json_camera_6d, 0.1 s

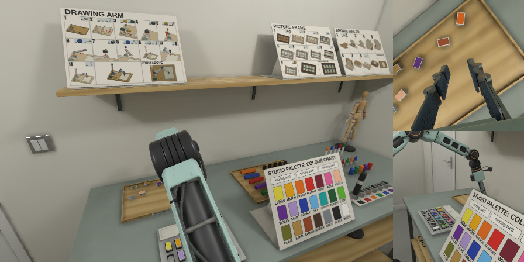R -106 248 902, 2 74 68, 100 1 -5, 39. Base. Camera 667, 0 -92 -39
{"arm": {"position": [-0.106, 0.248, 0.902], "rotation": [0.046, -0.678, 0.734, 0.999, 0.013, -0.050], "gripper": 0.039}, "base": [0.000, 0.000, 0.000]}

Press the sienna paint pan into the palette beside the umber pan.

{"arm": {"position": [-0.118, 0.239, 0.949], "rotation": [0.094, -0.689, 0.719, 0.995, 0.035, -0.097], "gripper": 0.039}, "base": [0.000, 0.000, 0.000]}
